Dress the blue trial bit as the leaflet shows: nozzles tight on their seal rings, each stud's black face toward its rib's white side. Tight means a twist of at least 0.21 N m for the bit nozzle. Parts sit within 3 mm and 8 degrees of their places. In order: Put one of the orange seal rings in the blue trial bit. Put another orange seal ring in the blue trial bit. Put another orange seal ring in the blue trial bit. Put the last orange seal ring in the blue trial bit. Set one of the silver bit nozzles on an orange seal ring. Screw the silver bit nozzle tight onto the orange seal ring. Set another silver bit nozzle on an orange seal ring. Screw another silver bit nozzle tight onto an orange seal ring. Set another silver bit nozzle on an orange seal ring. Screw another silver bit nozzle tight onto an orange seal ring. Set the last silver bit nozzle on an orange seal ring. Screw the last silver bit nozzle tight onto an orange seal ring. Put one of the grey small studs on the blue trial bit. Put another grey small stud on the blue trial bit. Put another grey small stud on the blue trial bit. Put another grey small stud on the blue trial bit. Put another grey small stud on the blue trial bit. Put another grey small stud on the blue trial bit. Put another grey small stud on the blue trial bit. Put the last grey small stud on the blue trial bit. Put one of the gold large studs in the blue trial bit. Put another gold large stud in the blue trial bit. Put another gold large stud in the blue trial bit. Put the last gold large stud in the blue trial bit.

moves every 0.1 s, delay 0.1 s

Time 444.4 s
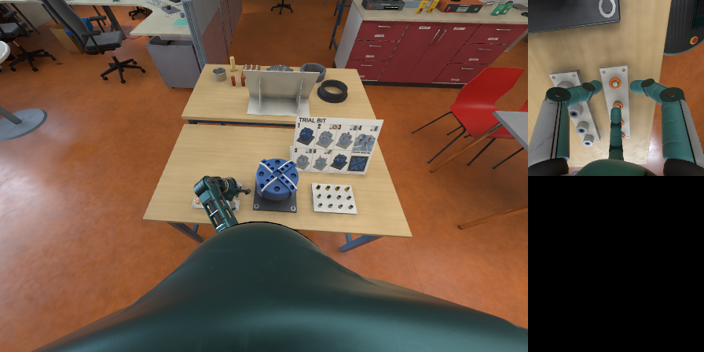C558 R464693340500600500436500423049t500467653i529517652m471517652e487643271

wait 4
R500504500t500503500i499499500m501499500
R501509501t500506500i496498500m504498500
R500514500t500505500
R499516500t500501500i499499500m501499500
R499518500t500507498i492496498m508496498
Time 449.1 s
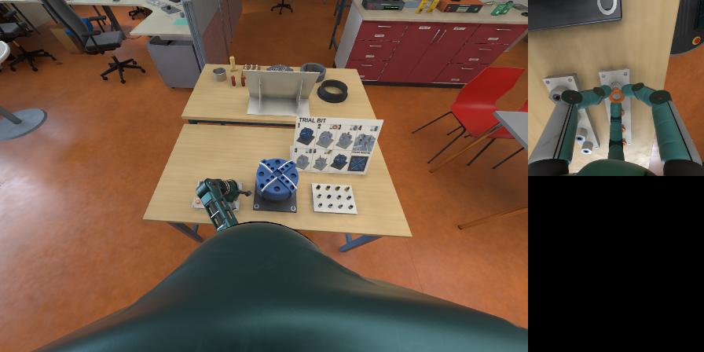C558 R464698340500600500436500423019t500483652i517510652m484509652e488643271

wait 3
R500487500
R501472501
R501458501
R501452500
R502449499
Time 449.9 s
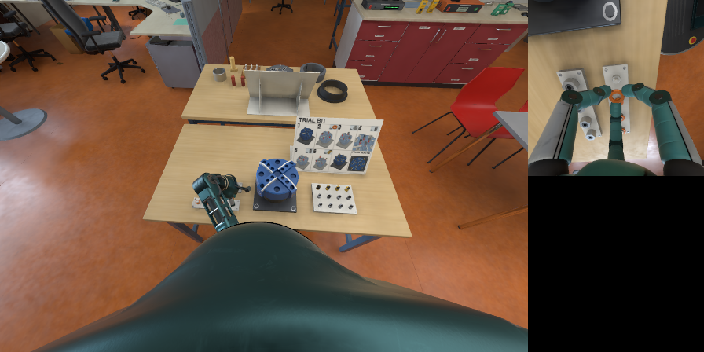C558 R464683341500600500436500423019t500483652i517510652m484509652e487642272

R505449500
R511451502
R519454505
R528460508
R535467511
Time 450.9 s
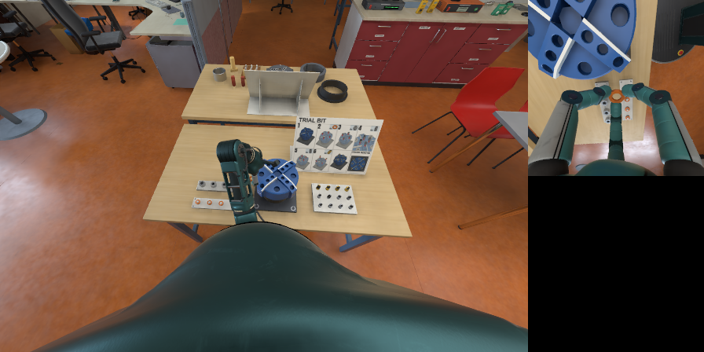C558 R496654349499600500437499423019t500483652i517510652m484509652e494638285

R549502511
R548502510500499499500
R549502510501499499500t500505498i492495496m507497497
R550503510501499499500
R549505509
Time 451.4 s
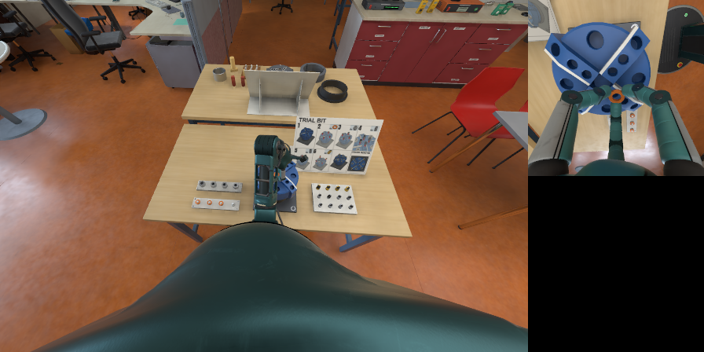C558 R519655353500600500438500422019t500483652i516509652m484509652e503638287

R541507508
R530509506
R516506503
hold
hold
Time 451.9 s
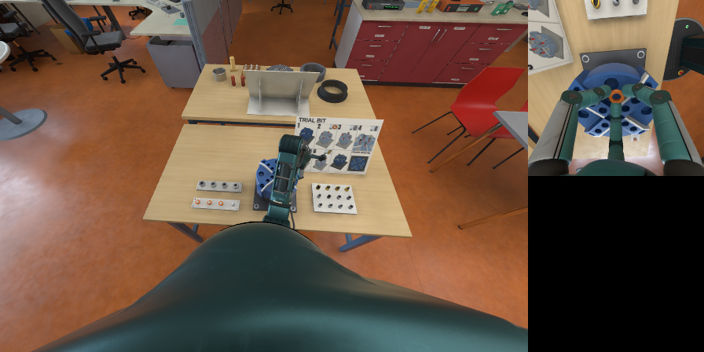C558 R534658356500600500438500421019t500483652i516509652m484509652e511636288

hold
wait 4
R500500500
hold
R502503503
R503507506
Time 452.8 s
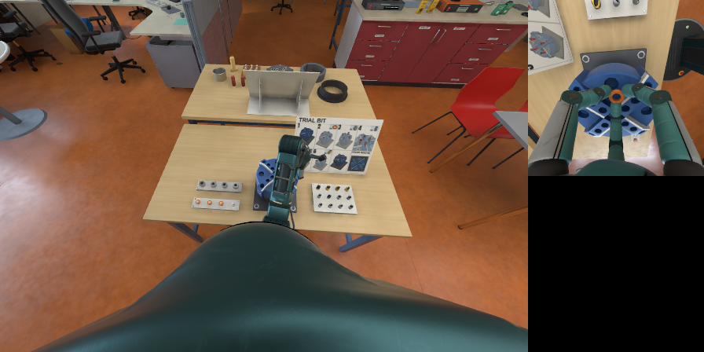C558 R534658356500600500438500421019t500483652i516509652m484509652e511636289

R503509508
R502510507
R501511503
R500511500
R500507499
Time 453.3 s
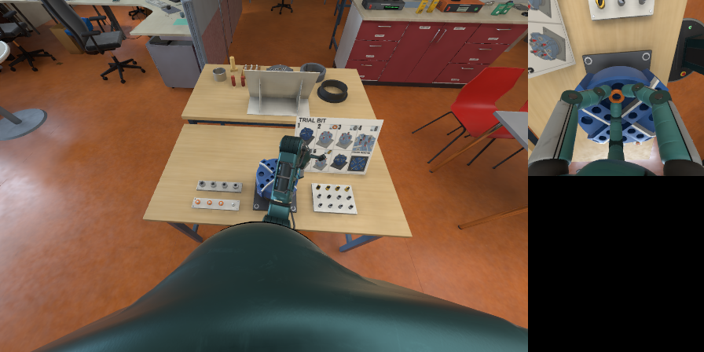C558 R535663359500600500438500421019t500483652i516509652m484509652e511636288

hold
hold
hold
hold
hold
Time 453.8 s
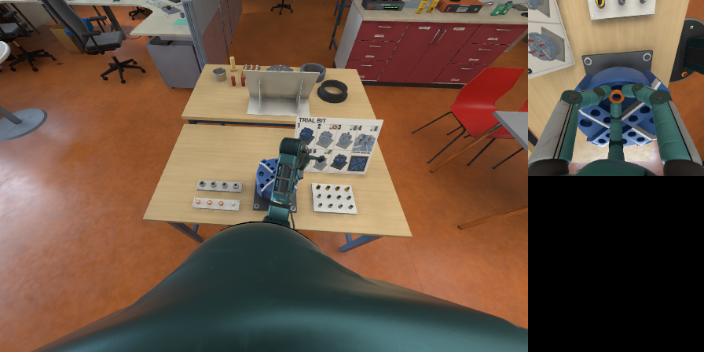C558 R536664359500600501438501421019t500483652i516509652m484509652e511637288

hold
hold
R499505499
R498507499
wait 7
R499503499
R499500499
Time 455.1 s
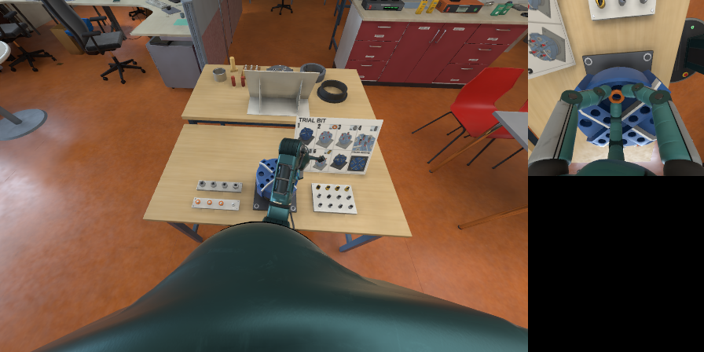C558 R535664360501600501438501422019t500483652i516509652m484509652e511637288

hold
hold
hold
hold
hold
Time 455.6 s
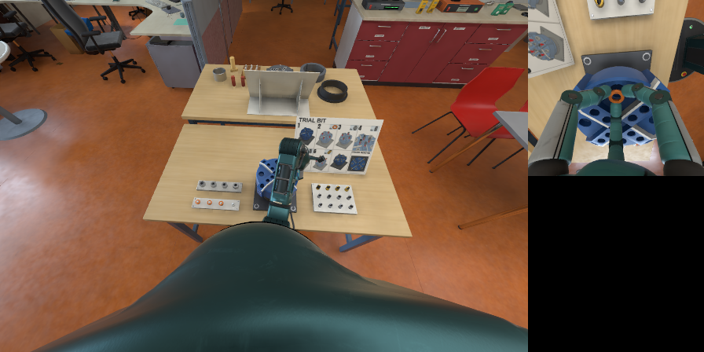C558 R535664359500600500438500421019t500483652i516509652m484509652e511637288

hold
hold
hold
R500500500
R501499499
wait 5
Rm508497497
hold
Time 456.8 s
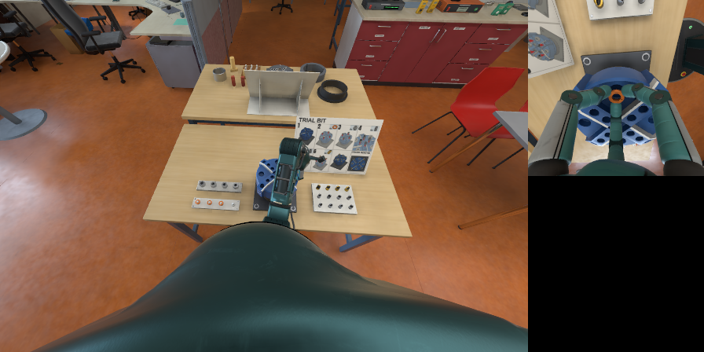C558 R535663358500600500438500421019t500483652i516509652m484509652e511637288

hold
R501501500
hold
R501501499
hold
hold
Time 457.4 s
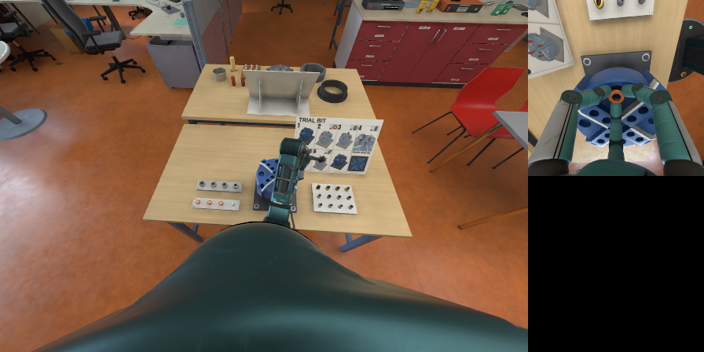C558 R536664358500600500438500421019t500483652i516509652m484509652e511637288

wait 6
Rt500503499i496498498m505498498
Rt500501500i499500500m501500500
Rt500499500i501500500m499500500
Rt500498500i501501500m498501500
Rt500497500i501501500m498501500
Rt500497500i502501500m497502500
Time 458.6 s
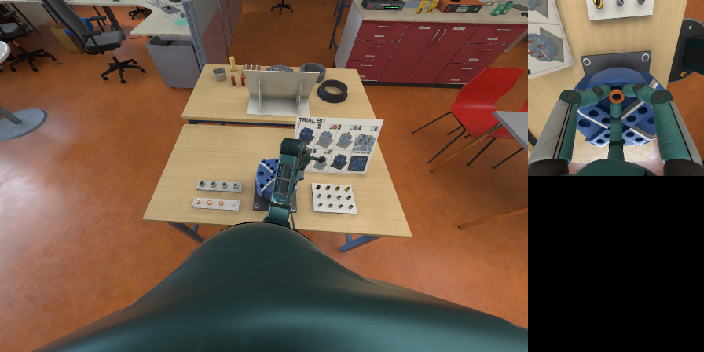C558 R536664358500600500438500421023t500481652i518510652m483510652e511637288

Rt500494500i504503500m495503500
Rt500494500i505503500m495503500
Rt500494500i505503500
Ri504502500m497502500
Rt500499500i501500500m499501500
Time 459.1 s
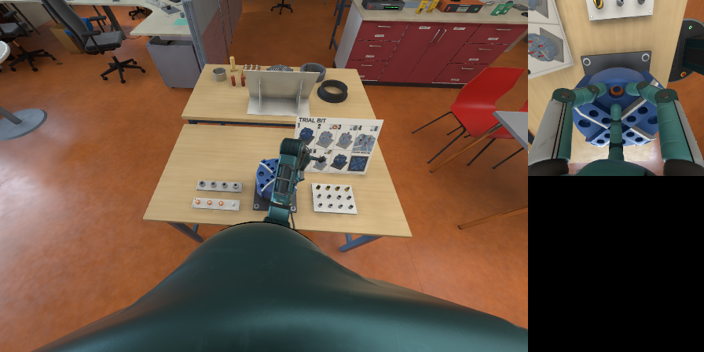C558 R536664358500600500438500421037t500473652i524514652m477513652e511637288

Rt500503499i497498499m503498499
Rt500507498i492496498m507496498
Rm507496498
hold
Rt500497502i503502502m496502502
Rt500496502
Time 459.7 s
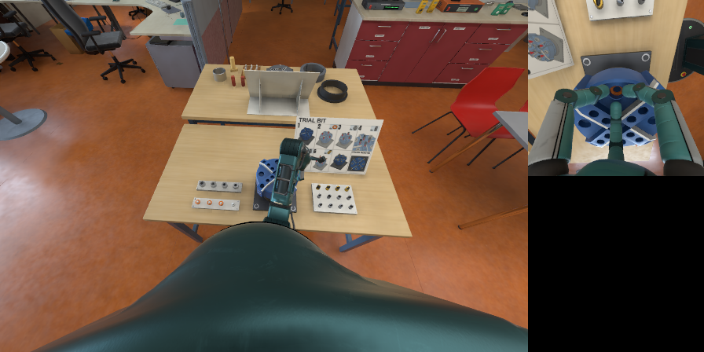C558 R536664358500600500438500421022t500480650i517510650m484509650e511637288

hold
hold
Ri502501500
R500496500t500496500i505503500m496502500
R500483500m495503500
R493474499500499500500i503501500m497502500
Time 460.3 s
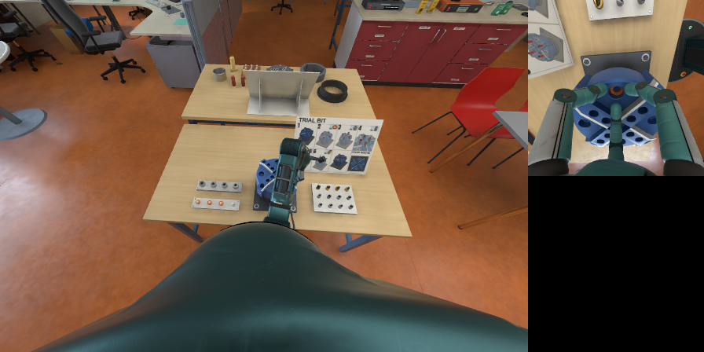C558 R536663358500600500438500421033t500475652i522512652m479512652e511637288

R475477494500498500500m499500500
R457486489500497500500
R448492487i499500500
R446494487499498500500
R445496488
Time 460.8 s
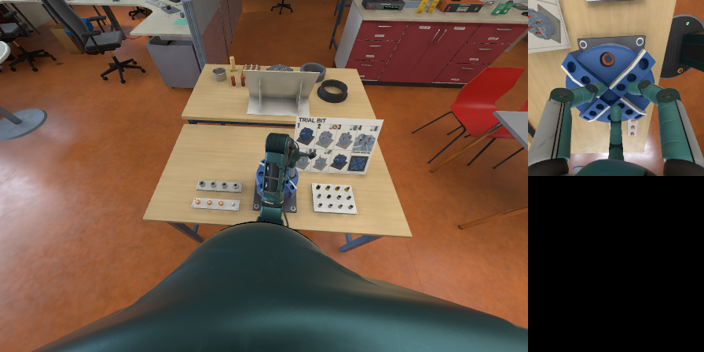C558 R521654355500600501441501420039t500472652i524514652m476514652e505637288

R446497489499498501500
R448499491
R448501491500498501500
R446505490500498500500
R445508489499497500500
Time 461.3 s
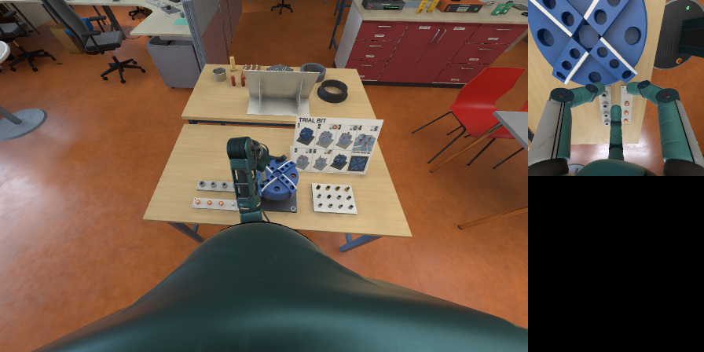C558 R494653349500600500443500418039t500472652i524514652m476514652e494638286

R447510489
R449513489500498501500
R451518490500498501500
R453525491500497501500
R458532493500497501500
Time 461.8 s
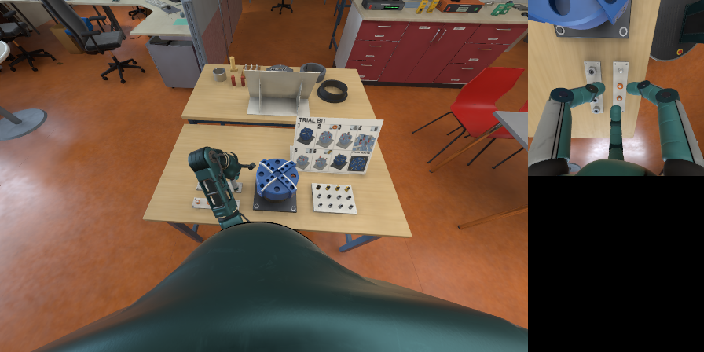C558 R465660344500600500446500416039t500472652i524514652m476514652e482638280

R465539493
R473546494500498500500
R481550495
R488552497
R493549499
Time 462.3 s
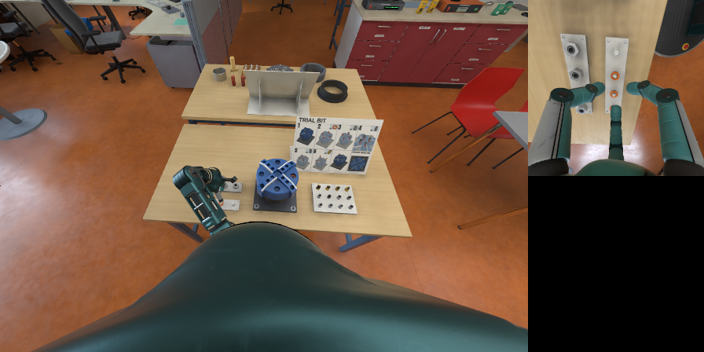C558 R450682341501600500450500414039t500472652i524514652m476514652e481640275

R497541499
R499530498501499501500
R500516498
hold
hold
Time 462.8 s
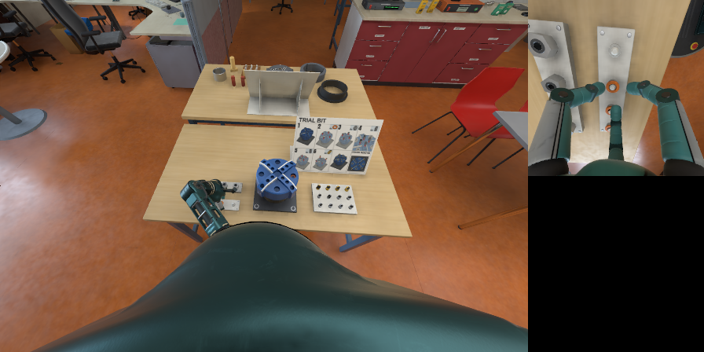C558 R448698340500600500450500413039t500472652i524514652m476514652e481641273

hold
hold
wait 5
R500504503
R500508505
R500511505
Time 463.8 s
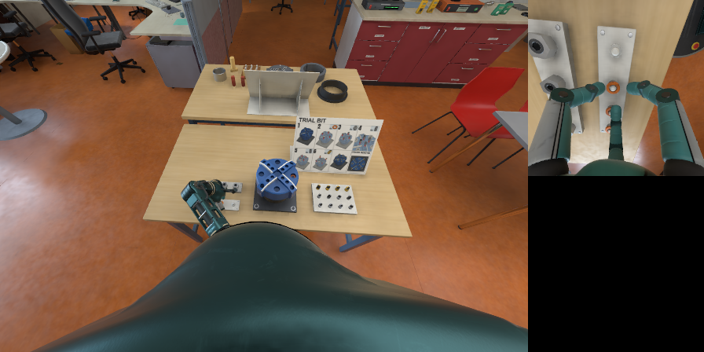C558 R448699341500600500450500413039t500472652i524514652m476514652e481640274

R500511504
R500511502
R500510501
R500506500
hold
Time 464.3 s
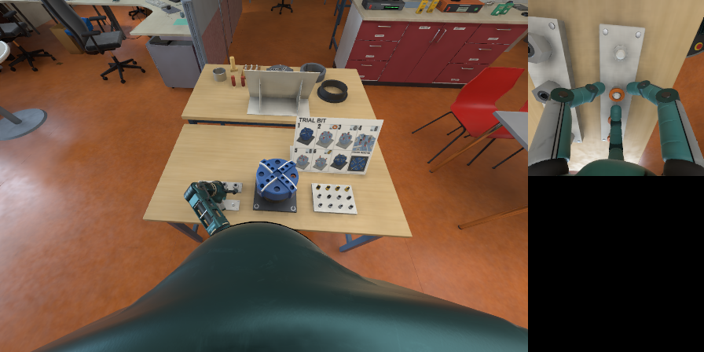C558 R448705342500600500450500413039t500472652i524514652m476514652e481640275

R500500500
hold
Rt500502500i498499500m502499500
Rt500502499i498499499m502499499
R500500499t500505499i494496498m506496498
Rt500500501i500500501m500500501
Rt500502499i497498499m503498499
R501499500t500499500i502501501m499501501
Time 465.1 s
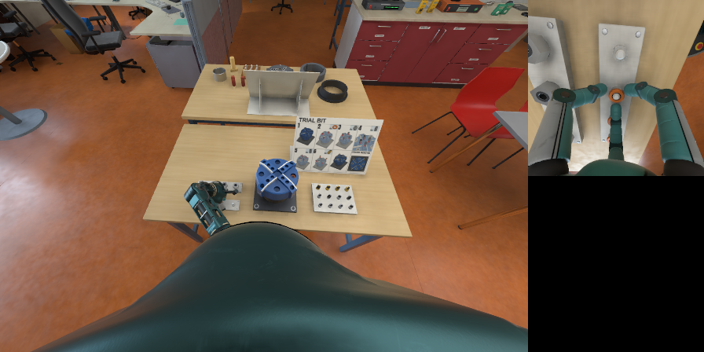C558 R448705342500600500450500413032t500475652i520512652m479512652e481640275

hold
R500500500t500499501
Rt500501501i499499501m501499501
Rt500504500i496498500m504498500
Rt500505500
Rt500505500i495497500m505497500
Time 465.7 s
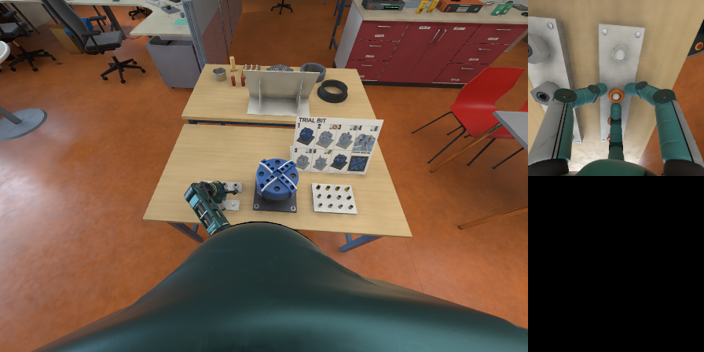C558 R448705342500600500450500413028t500478652i519511652m481511652e481640275

Rt500504500i496498500m504498500
Rt500505500i496498500m504498500
Rt500501499i498499499m502499499
Rt500504498i494496497m506497497
Rt500505497i492495496m507496496
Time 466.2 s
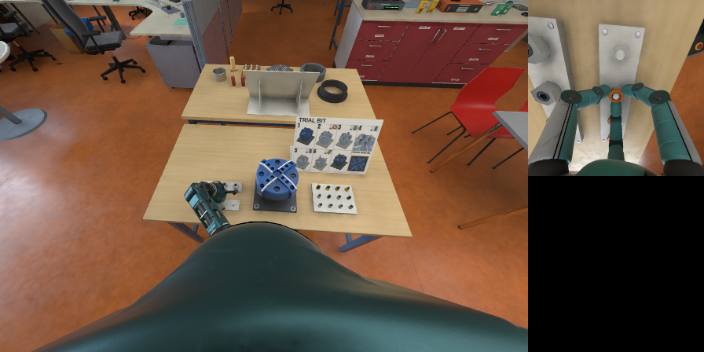C558 R448704342500600500450500413021t500481653i517510653m484509653e481640275

hold
hold
R500498500t500504498i494497497m505497497
R500495501t500503499i496497498m504498498
R500491501
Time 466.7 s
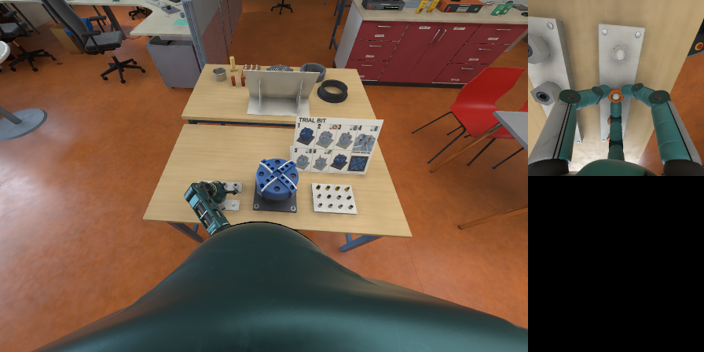C558 R448704342500600500450500413020t500481652i516509652m484509652e481640275

R500488501
R500482501499501500500
R501475501499502500500
R503464502500504500500
R506456502500505500500
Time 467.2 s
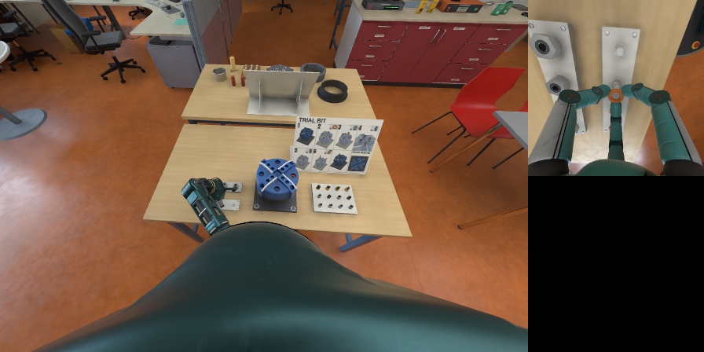C558 R449695342500600500449500414020t500481652i516509652m484509652e481640275

R508451504500506500500t500504498i495497497m505497498
R509452505500507500500t500505498i494496497
R513454507499507499500t500506498i494496497m506496498
R517457510499508499500i494496497m506496497
R525461514499508500500t500505498m507496497
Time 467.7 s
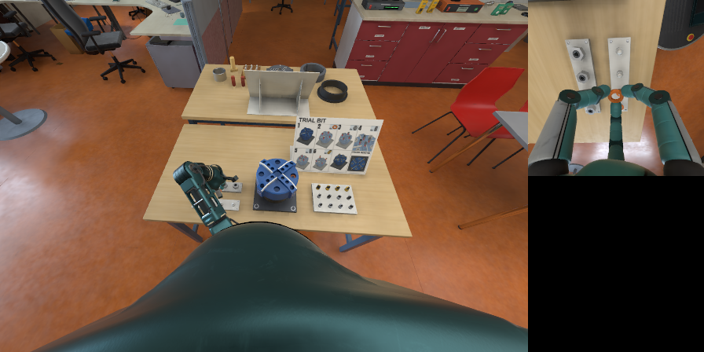C558 R454671345500600500439500421020t500482652i516509652m484509652e479637282

R532466517500508500500
R538471520500507500500t500504498i495497498m505496497
R542477521500507499500i496497498m504497498
R543486523500508499500i496497498m504497498
R544495524500508499500i496497498m504497498
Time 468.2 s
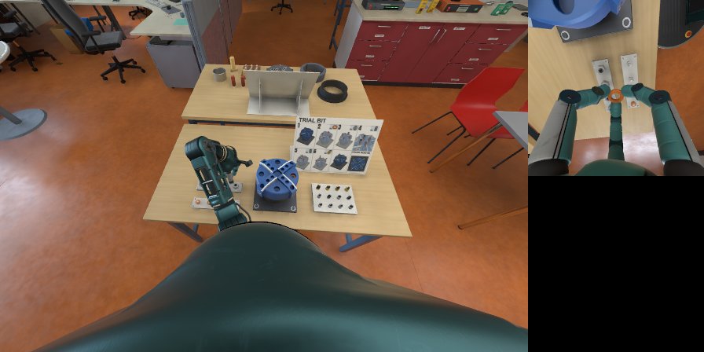C558 R472655354500600500429500430020t500481652i516509652m484509652e483633292

R543499525500508500500t500503499i496497498m504497498
R542499526500508500500
R542500526500507500500
R543502526500507499500
R543501524501507499500t500504498i496497498m505496498
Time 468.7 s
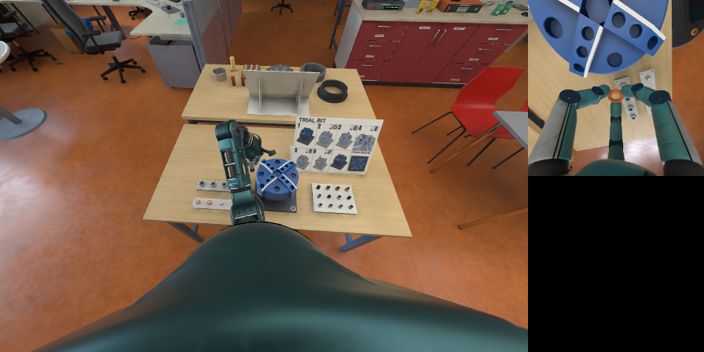C558 R494655367499600499420499440020t500481652i516509652m484509652e492628301

R542499521501507500500t500505498i495497498m506496497
R539499517501507500500i494496497m506495497
R535501513500507500500t500504498i496497498m504496498
R527504509500506499500m504496498
R520506505500504499500t500504499i497497499m504496498
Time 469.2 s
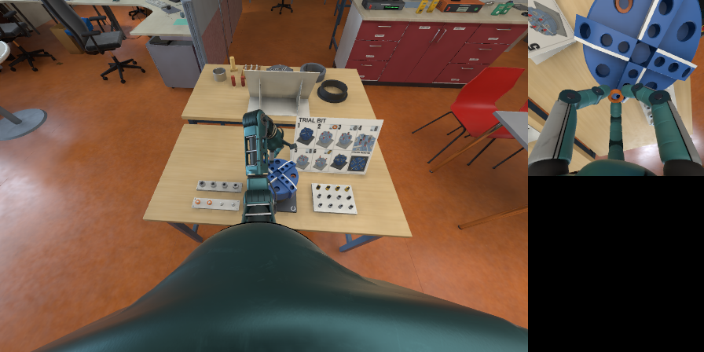C558 R512655376499600500414499450020t500481652i516509652m484509652e499624307

R512508502m504496498
R507508500501501500500i496497498m504496498
R503507499i496497498m504496498
R502504500i496497498m504496498
Rt500504498m504496498
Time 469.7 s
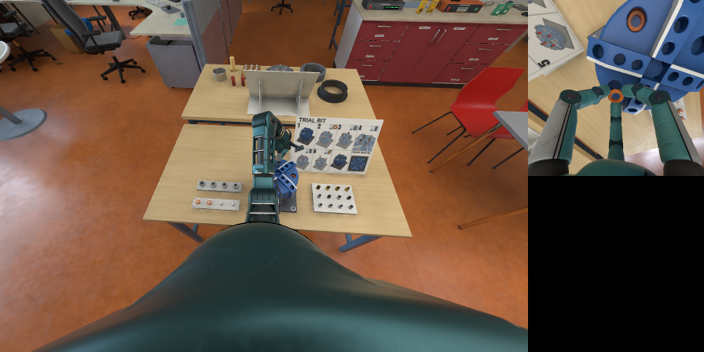C558 R519659377500600500412500453020t500481653i516509652m484509652e502624307

Rm504496498
Rm504496498
Rm504496498
Rm504496498
Rm504496498
Rm504496498
Rm504496498
Rm504496498
Rm504496498
R500502500m504496498
R500503500m504496498
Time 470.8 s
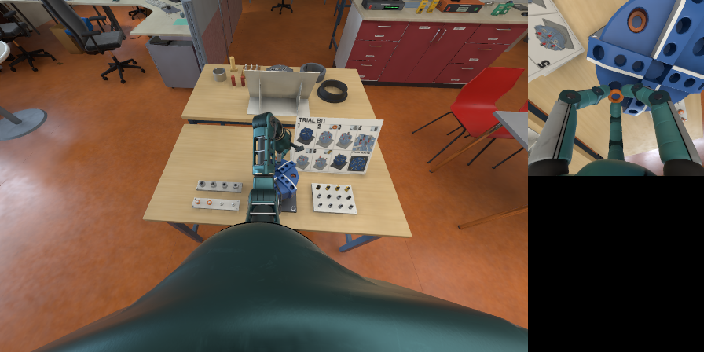C558 R519659377500600500412500453020t500481652i516509652m484509652e502624307

R500506500m504496498
R500507501m504496498
R500507501m504496498
R500505500i497497498m504496498
R500503499m504496498
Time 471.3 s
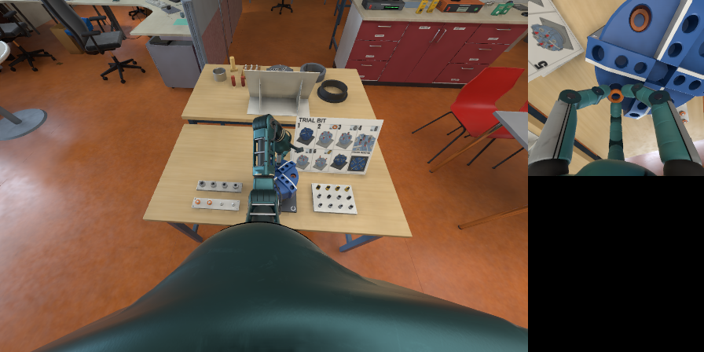C558 R519662377500600500412500453020t500481652i516509652m484509652e502625306

R501502499m504496498
Rm504496498
Rm504496498
Rm504496498
Rm504496498
Rm504496498
Rm504496498
Rm504496498
Rm504496498
Rm504496498
Rm504496498
R500500501m504496498
R500500502i497498499m504496498
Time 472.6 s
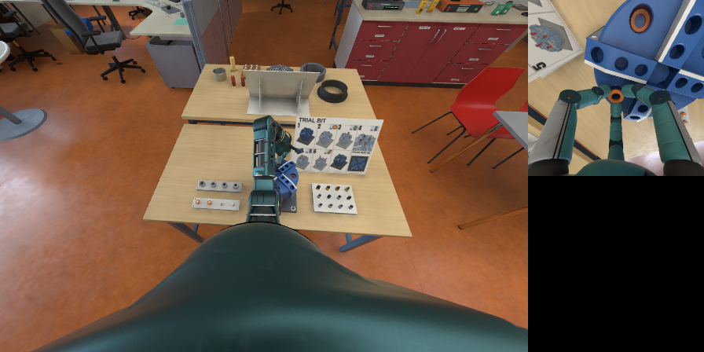C558 R519663377500600500412500453020t500481652i516509652m484509652e502625306

Ri497498499m504496498
R500500501m504496498
Rm504496498
Rm504496498
Rm504496498
Rm504496498
Rm504496498
Rm504496498
Rm504496498
Rm504496498
Rm504496498
Rm504496498
Rm504496498
Rm504496498
Rm504496498
Rm504496498
Rm504496498
Rm504496498
Rm504496498
Rm504496498
Rm504496498
Rm504496498
R499500499m504496498
Rm504496498
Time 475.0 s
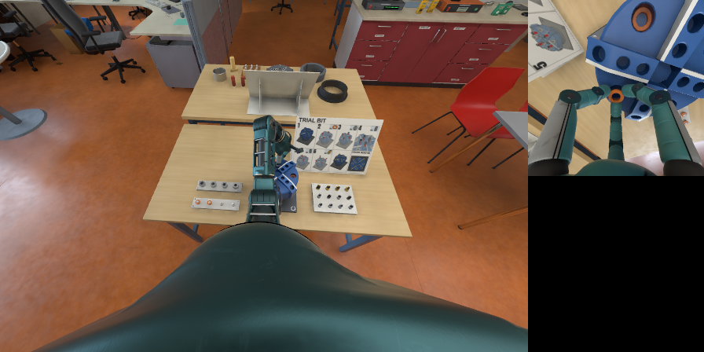C558 R519663378500600500412500453020t500481652i516509652m484509652e502625306

Rm504496498
Rm504496498
Rm504496498
Rm504496498
Rm504496498
Rm504496498
Rm504496498
Rm504496498
Rm504496498
Rm504496498
Rt500502499i498499499m502498499
Rt500501500i499500500m501500500
Rt500499500i501501500m499501500
Rt500498500i502501500m499501500
Rt500498500i502501500m498501500
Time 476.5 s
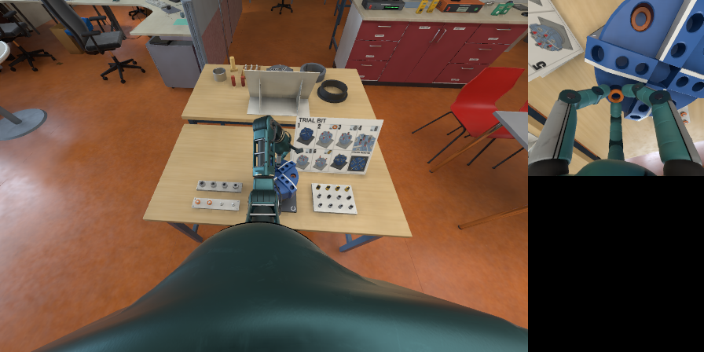C558 R519663377500600500412500453023t500480653i517510653m483510653e502625306

Rt500497500i503502500m497501500
Rt500497500i503502500m497502500
hold
hold
Rt500499500
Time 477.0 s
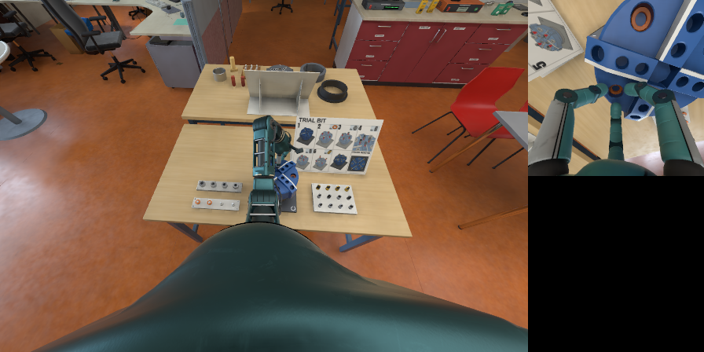C558 R519663377500600500412500453031t500476652i521512653m480512653e502625306

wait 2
R500493500t500497500i503502500m497502500
R499486501500499500500
R497481499500496500500i502501500
R491483495500493500500
R477486487500489500500
